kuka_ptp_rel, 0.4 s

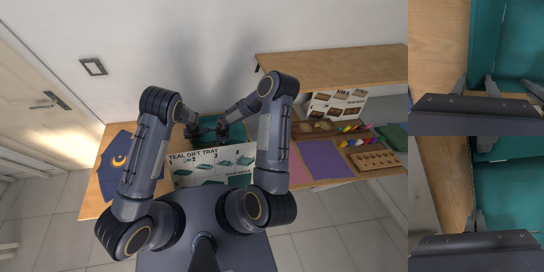R joints 2 58 0 101 -39 26 -57, 458 -161 29, 0 7 -100, 100 1 0, 2. L joints -37 70 -21 87 7 34 22, 478 -16 55, 0 -3 -100, 2 -100 3, 42. Torso joints 590. Base. Head -8 58. Camera 40 -10 809, 52 -7 -85, -14 -99 0

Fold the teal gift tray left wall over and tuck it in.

R: GRIP(0.0)
L: PTP_REL {A1 0.51, A2 1.53, A3 -0.30, A4 -0.21, A5 -0.39, A6 -0.87, A7 -0.08}
L: GRIP(26.8)
